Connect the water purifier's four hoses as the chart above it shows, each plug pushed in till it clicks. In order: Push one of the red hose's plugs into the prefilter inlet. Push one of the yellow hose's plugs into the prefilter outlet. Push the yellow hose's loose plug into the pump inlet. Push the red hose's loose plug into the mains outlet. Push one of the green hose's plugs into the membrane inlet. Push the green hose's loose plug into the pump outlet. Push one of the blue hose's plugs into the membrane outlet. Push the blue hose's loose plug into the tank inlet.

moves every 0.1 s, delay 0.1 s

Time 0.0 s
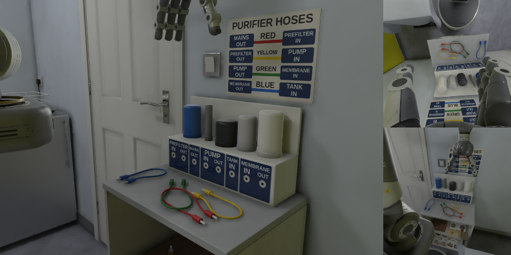C512 R498479432501600500443501582152t500408676i530590678m500590678r470590678e405398402

hold
Ri500503499r500503499
Ri500513494r500513494
Ri500520490r500520490
Ri500528483r500528483
Ri500522485r500522485
Ri500512491r500512491
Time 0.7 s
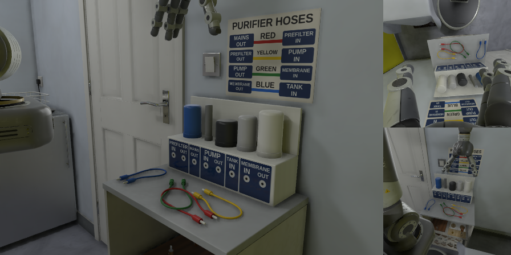C512 R498479432501600500443501582152t500407676i530618663m500590678r470618663e405398402

Ri500506494r500506494
hold
Rt500501500m500499500
R498504503t500509500m500491500
R495511507t500512500m500488500
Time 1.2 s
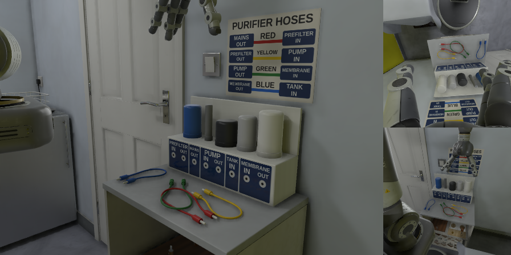C512 R497480432501600500443501582152t500410676i530619662m500587679r470619662e405398402

R492523515501501499500t500511500m500489500
R489536523t500509499m500490499
R487544528502502498500t500508499m500489499
R486548531503502497500t500507500m500489500
R485550532503502497500t500506500m500488500
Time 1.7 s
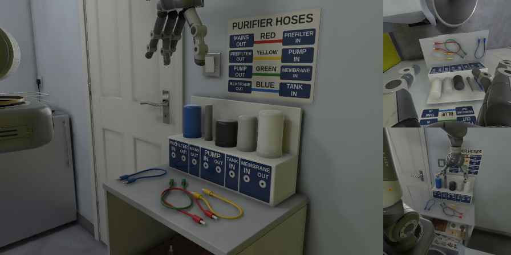C512 R491500445503600502445500584120t500425676i530619662m500568678r470619662e406398404

R486551532503503497500t500507500m500488500
R486552532504503496500t500508500m500488500
R485552533504503496500t500508500m500488500
R483550534504503496500t500509499m500488498
R483549535505504495500t500509499m500488493
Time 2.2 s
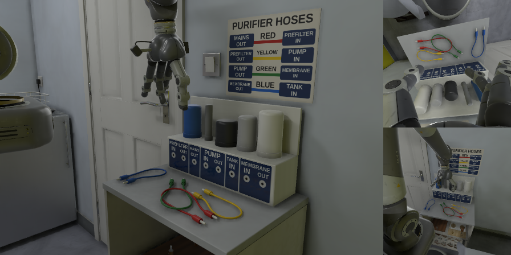C512 R483528463509599506451499587092t500435676i530619662m500550678r470619662e415400412

R483549535505504495500t500510500m500488488
R484549534504503496500t500510500m500487484
R484550535504503496500t500510500m500489488
R483550535504503496500t500510498m500490494
R482549535504502496500t500512491m500491499
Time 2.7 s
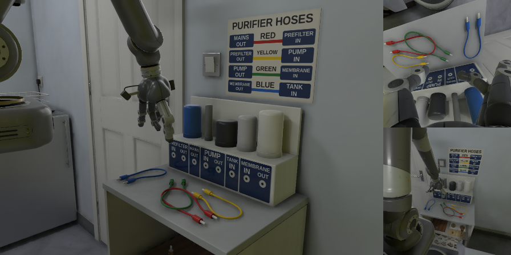C512 R475556482517598511457497590059t500448675i530619662m500531660r470619662e428408431

R484549534503502496500t500512487m500489500
R486548530503502497500t500512484m500495500
R487544525t500511489m500495500
R490535518502500498500t500509494m500497500
R495523510t500507499
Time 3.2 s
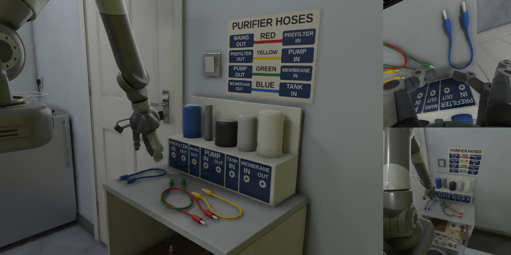C512 R467582498522597514460495591029t500468657i530619662m500520660r470619662e427424459

R498513505501500499500t500505501
R499507501t500506501
R500503500t500506500
Rt500505500
R500500500t500500499m500499500
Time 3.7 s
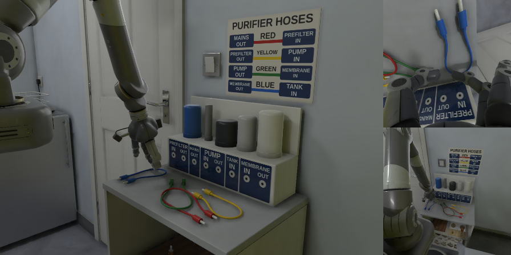C512 R467585498522596515460495591021t500475658i530619662m500520660r470619662e427427463

Rt500502499i500504496m500495498r500504496
Rt500502500i500506495m500500499r500506495
R499506499t500503499i500505496m500497498r500505496
R497519497500500499500t500502500i500503497m500503501r500503497
R497526497i500503497m500502501r500503497
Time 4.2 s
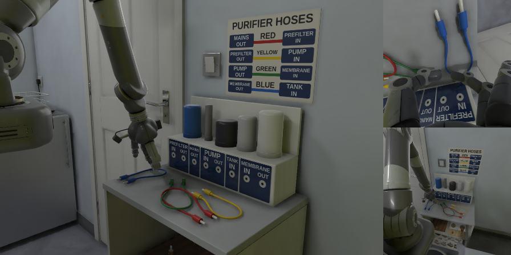C512 R466588498523596515460495591016t500477657i530623659m500517659r470623659e427430466

R498523498
R500516499
R501509500
R500504500
hold
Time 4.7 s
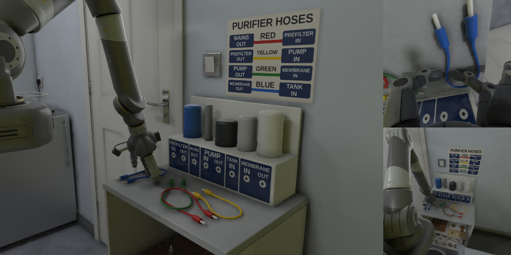C512 R466596497523596515460496591018t500478657i530625657m500519660r470625657e427436472

hold
Rt500503501m500497501
Rt500505501m500496501
Rm500495500
Rt500504500m500494499
Rt500503500m500494499
Rt500503500m500495500
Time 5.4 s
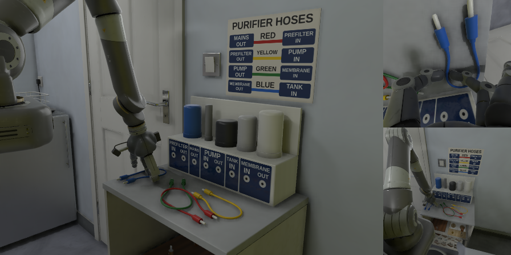C512 R466596497523596515460496591007t500483658i530625657m500513660r470625657e427437472

Rt500503500m500495500
Rt500503500m500495500
Rt500504500m500495500
Rt500504500m500495500
Rt500501500m500498499
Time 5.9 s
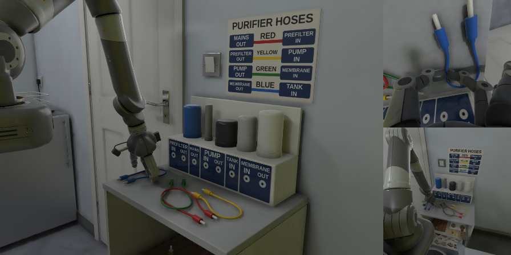C512 R466596497523596515460496591000t500486658i530625657m500509661r470625657e427436471

R500501500t500503498i500497503m500493496r500497503
Rt500506496i500493506m500489493r500493506
Rt500507496m500488493
R500500499i500492506r500492506
R500500497500503500500i500492506r500492506
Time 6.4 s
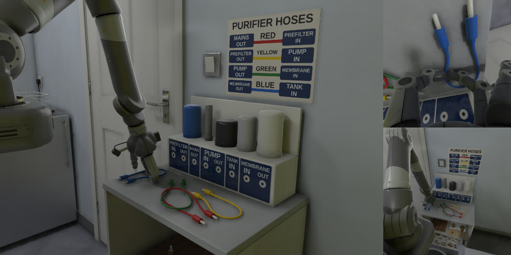C512 R465596497523596515460495591000t500486658i530619662m500507660r470619662e427436471

R499501494500506500500i500492506r500492506
R495501489500511500500t500506497i500492505m500491495r500492505
R492501483500516500500i500492505m500490494r500492505
R491501479500520500500i500492505m500489494r500492505
R492500477500521500500t500506497i500492505r500492505
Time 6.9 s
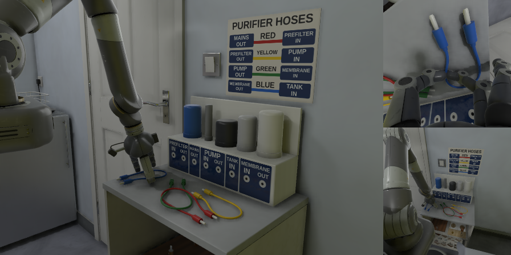C512 R463596491525596510479495598000t500487658i530608669m500507660r470607670e422436473

R495501477500520500500i500492505r500493504
R498501480500517500500i500492505
R500502484499513500500t500507496i500492505
R500502491498508500500i500492505r500498501
Ri500492505
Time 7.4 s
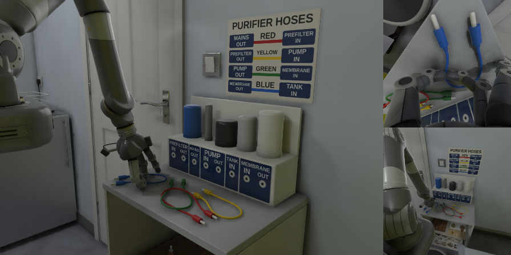C512 R461596483527596505508493599000t500486658i530614666m500507660r470599675e419435474

hold
Rr500499500
Rr500499500
R500502498498501500500i500494504
Rt500504497i500496503m500494495r500506497
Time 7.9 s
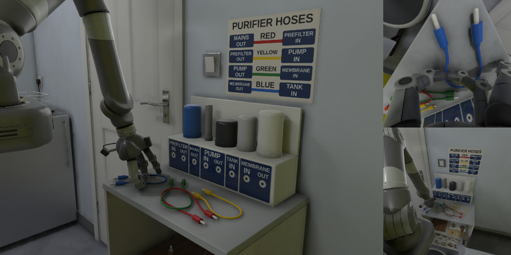C512 R461596482527596504510493599000t500486658i530613666m500507660r470597675e419435474

R500500498t500497499i500504497m500504498r500517490
R498493497t500493500i500505496m500511500r500523485
R497485496498501500500t500492500i500509493m500512500r500522484
R508479486499506499500t500493501i500509493m500510501
R524478472499512497500t500497500m500505500
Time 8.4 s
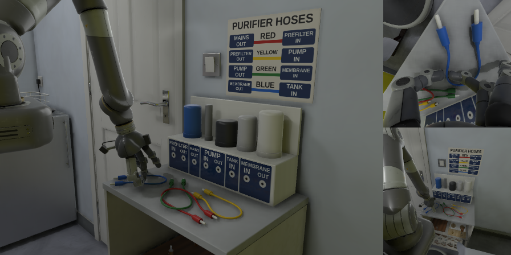C512 R460591481527596502512494599013t500480657i530621660m500517660r470621660e416430470

R538482462499518496500m500501500
R546488458499523495500
R551491456499526494500
R552492456498527494500
R552494457497527494500
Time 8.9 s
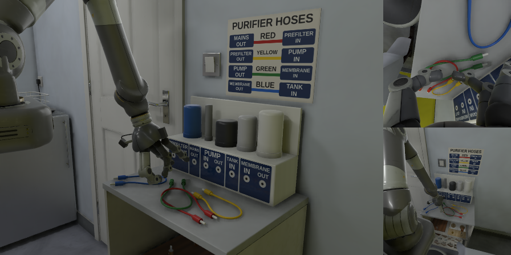C512 R484583458533594489550493586018t500478657i530624657m500520660r470625657e424430467

R550496459497526495500
R543499464497520496500
R536502468498515496500
R523505477498509497500
R512506487
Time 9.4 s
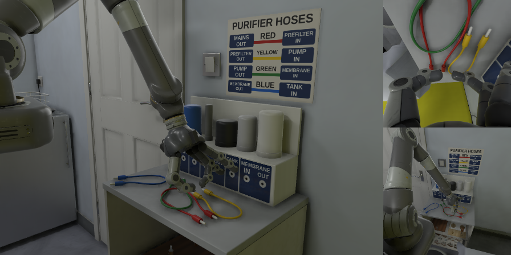C512 R508583438532590472579491561018t500478657i530624657m500520660r470625657e435438469

R505504495
R501502498500500500500
hold
R500500500
hold
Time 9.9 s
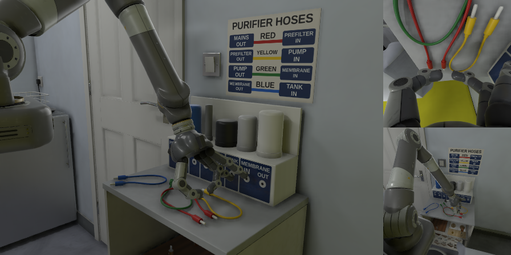C512 R510584435532590470580491560018t500478657i530624657m500520660r470625657e437440469

hold
R498512498500499500500
R496523497500498499500
R497523498
R499518500500499500500
R499513500
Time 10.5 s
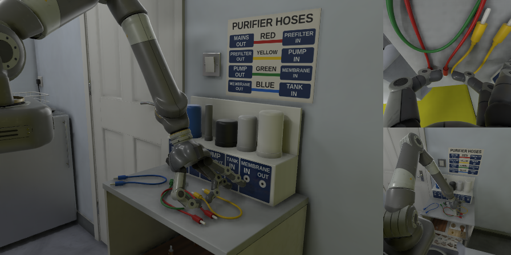C512 R509592434533590471579491561018t500478657i530624657m500520660r470625657e442446471

R499509500
hold
R500501500
Rt500500501
hold
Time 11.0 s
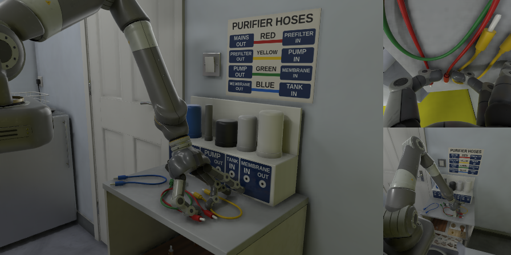C512 R509596435533590471578491561018t500479657i530624657m500520660r470625657e443448472

Rt500504501m500496500
Rt500505500m500495500
Rt500505500m500495500
Rt500504500m500495500
Rt500503500m500495500
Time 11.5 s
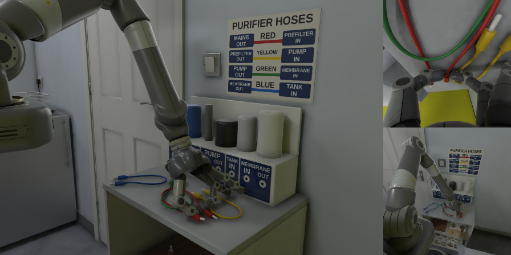C512 R508596434533590471578491561009t500482658i530624657m500515660r470625657e443448472

Rt500504500m500495500
Rt500504500m500495500
Rt500504500m500495500
Rt500499500m500499500
Rt500503498i500499501m500495497r500498502
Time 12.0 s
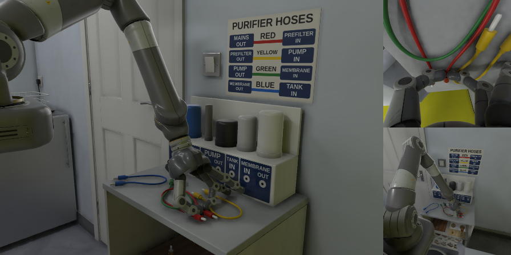C512 R508595434533590471578491561001t500485659i530624657m500510661r470625657e443448472

Rt500506497i500495504m500491495r500493506
R500500500t500508496i500491507m500488493
Ri500492507r500492506
R500500500i500492506r500492506
R500498500i500492506r500492506
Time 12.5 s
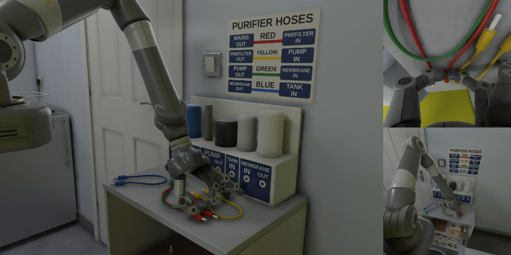C512 R509595434533590471578491561001t500485659i530617664m500509660r470617663e443448472

R500493500t500507496i500492506m500490494r500492505
R498487503500498500500i500492505m500489494r500492505
R490482515500492500500t500506497i500493504m500492496r500492505
R482481529500484500500t500504497i500497502m500494497r500492505
R476484538500476500500i500496502r500492504
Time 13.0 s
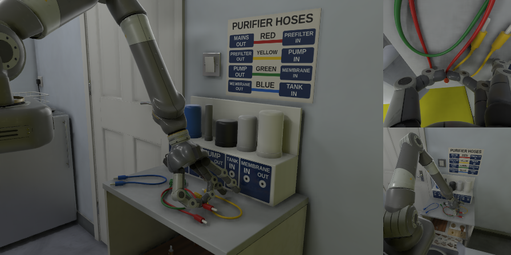C512 R506589439535590475573491568001t500485659i530605671m500509661r470605671e435440471

R474488541499472500500t500505497i500496502m500493496
R475491540499470500500t500506497i500497501m500492496r500496502
R477493539500469500500t500506496i500496502m500491495r500497501
R478495537500469500500t500507496i500495502m500490494r500497501
R478497536500469501500m500489493
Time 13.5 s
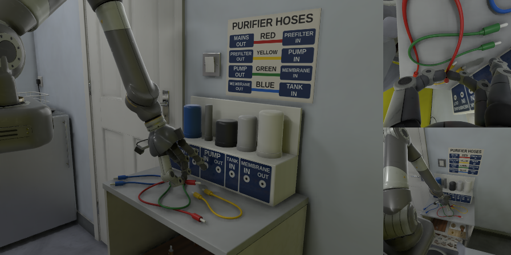C512 R492583462544590496525492596001t500485659i530601674m500509661r470596675e422432469

R478498537500469501500t500508495i500496502m500488493e502489489
R480497537501470500500i500497501e503490489
R480495538501470500500e503491490
R478494540500469501500e504491489
R477495543500470501500
